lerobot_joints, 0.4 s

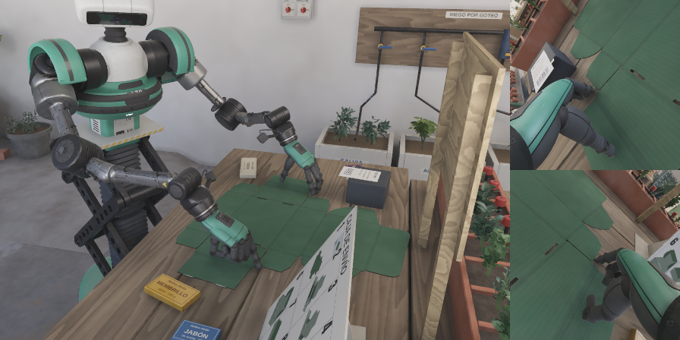R joints 59 18 -36 55 44 -57 -10, 696 -167 794, 0 0 -100, 91 41 0, 42, tips 16 17 106, 21 105 124, 6 44 74, -10 41 66, -22 39 59. L joints 35 30 -23 94 21 -80 25, 577 254 800, -10 6 -99, -99 -7 10, 96, tips 15 12 123, 21 -106 124, 4 -106 125, -13 -107 122, -28 -104 102. Torso joints 231. Base. Camera 1288 -780 1406, -60 69 -41, 76 65 0
{"right_j1.pos": 58.8, "right_j2.pos": 18.1, "right_j3.pos": -35.7, "right_j4.pos": 54.5, "right_j5.pos": 43.7, "right_j6.pos": -57.3, "right_j7.pos": -9.6, "right_grip.pos": 44, "right_thumb_x.pos": 16.1, "right_thumb_y.pos": 17.5, "right_thumb_z.pos": 106.5, "right_index_x.pos": 20.8, "right_index_y.pos": 105.4, "right_index_z.pos": 124.3, "right_middle_x.pos": 6.0, "right_middle_y.pos": 43.8, "right_middle_z.pos": 74.3, "right_ring_x.pos": -9.8, "right_ring_y.pos": 40.5, "right_ring_z.pos": 66.2, "right_little_x.pos": -21.5, "right_little_y.pos": 38.9, "right_little_z.pos": 59.5, "left_j1.pos": 34.7, "left_j2.pos": 30.3, "left_j3.pos": -23.1, "left_j4.pos": 94.4, "left_j5.pos": 21.1, "left_j6.pos": -80.4, "left_j7.pos": 24.6, "left_grip.pos": 100, "left_thumb_x.pos": 15.4, "left_thumb_y.pos": 12.1, "left_thumb_z.pos": 123.1, "left_index_x.pos": 21.1, "left_index_y.pos": -105.7, "left_index_z.pos": 124.2, "left_middle_x.pos": 4.0, "left_middle_y.pos": -106.4, "left_middle_z.pos": 125.1, "left_ring_x.pos": -12.5, "left_ring_y.pos": -106.9, "left_ring_z.pos": 121.5, "left_little_x.pos": -28.1, "left_little_y.pos": -104.4, "left_little_z.pos": 102.2, "t1.pos": 231.3, "forward.pos": 0.0, "left.pos": 0.0, "turn_left.pos": 0.0}

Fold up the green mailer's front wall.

{"right_j1.pos": 56.3, "right_j2.pos": 20.1, "right_j3.pos": -35.4, "right_j4.pos": 59.5, "right_j5.pos": 43.0, "right_j6.pos": -58.3, "right_j7.pos": -7.3, "right_grip.pos": 43, "right_thumb_x.pos": 15.7, "right_thumb_y.pos": 17.4, "right_thumb_z.pos": 106.6, "right_index_x.pos": 20.7, "right_index_y.pos": 105.4, "right_index_z.pos": 124.4, "right_middle_x.pos": 6.0, "right_middle_y.pos": 43.7, "right_middle_z.pos": 74.3, "right_ring_x.pos": -9.8, "right_ring_y.pos": 40.6, "right_ring_z.pos": 66.3, "right_little_x.pos": -20.9, "right_little_y.pos": 39.3, "right_little_z.pos": 59.2, "left_j1.pos": 33.8, "left_j2.pos": 30.3, "left_j3.pos": -23.3, "left_j4.pos": 95.9, "left_j5.pos": 20.8, "left_j6.pos": -80.8, "left_j7.pos": 25.0, "left_grip.pos": 100, "left_thumb_x.pos": 15.3, "left_thumb_y.pos": 11.7, "left_thumb_z.pos": 122.6, "left_index_x.pos": 21.1, "left_index_y.pos": -105.7, "left_index_z.pos": 124.2, "left_middle_x.pos": 4.0, "left_middle_y.pos": -106.2, "left_middle_z.pos": 125.1, "left_ring_x.pos": -12.6, "left_ring_y.pos": -106.9, "left_ring_z.pos": 121.5, "left_little_x.pos": -28.1, "left_little_y.pos": -104.4, "left_little_z.pos": 102.2, "t1.pos": 231.4, "forward.pos": 0.0, "left.pos": 0.1, "turn_left.pos": 0.0}
